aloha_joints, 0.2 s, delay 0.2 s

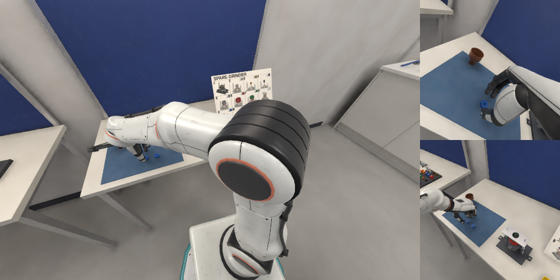R joints -43 5 112 -48 44 50, 522 350 48, 0 0 -100, 99 10 0, 40, tips 21 36 177, 34 97 178, 9 97 178, -14 57 94, -30 56 84. Torso joints 364. Camera 19 138 592, 68 -17 -72, -25 -97 0
[-0.758, 0.096, 1.949, -0.837, 0.767, 0.880, 0.29, 0.021, 0.036, 0.177, 0.034, 0.097, 0.178, 0.009, 0.097, 0.178, -0.014, 0.057, 0.094, -0.030, 0.056, 0.084, 0.364]

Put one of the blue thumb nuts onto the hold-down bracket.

[-0.754, 0.106, 1.967, -0.850, 0.738, 0.912, 0.28, 0.021, 0.037, 0.177, 0.034, 0.095, 0.178, 0.009, 0.095, 0.178, -0.014, 0.057, 0.094, -0.030, 0.056, 0.084, 0.364]
